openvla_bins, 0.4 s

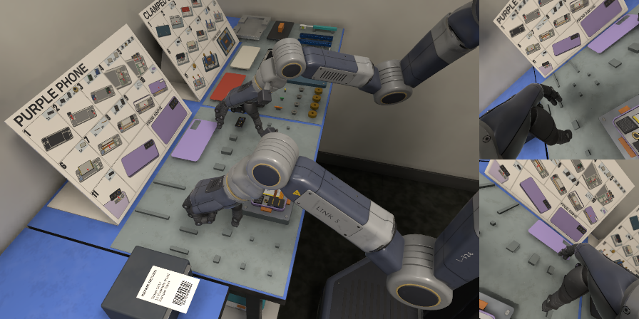R 1 -88 919, 3 70 71, -95 -20 23, 96, tips 15 -10 124, 23 103 125, 6 103 125, -10 40 66, -21 39 60. L -46 117 702, 3 71 70, 95 19 -24, 62, tips 15 -9 125, 23 -85 125, 6 -86 126, -10 -40 66, -22 -39 60. Base. Camera 636, -3 -71 -71

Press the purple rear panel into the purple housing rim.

81 131 128 128 126 130 229 128 134 129 128 126 128 128 126 128 128 128 126 128 128 127 128 128 128 128 128 128 165 128 128 128 128 128 128 128 128 128 128 128 128 128 128 128 128 128 128
